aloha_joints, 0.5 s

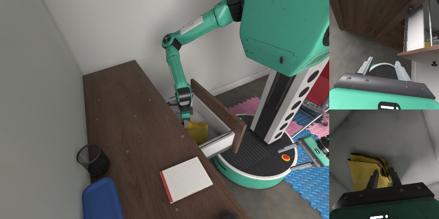R joints 59 38 -100 104 -126 63 -82, 495 -133 620, 4 10 -99, -37 -92 -11, 34. L joints 35 82 -122 134 -56 -45 141, 245 297 679, 58 -34 -74, -1 -91 42, 66. Torso joints 588. Camera 782 423 1342, -22 -70 -68, -91 40 -12
[0.602, 1.426, -2.124, 2.344, -0.972, -0.791, 2.458, 0.60, 1.035, 0.663, -1.749, 1.822, -2.194, 1.102, -1.438, 0.31, 0.588]

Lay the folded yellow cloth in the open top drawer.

[0.603, 1.426, -2.124, 2.343, -0.972, -0.789, 2.458, 0.60, 1.038, 0.847, -1.717, 1.969, -2.179, 0.979, -1.545, 0.31, 0.588]
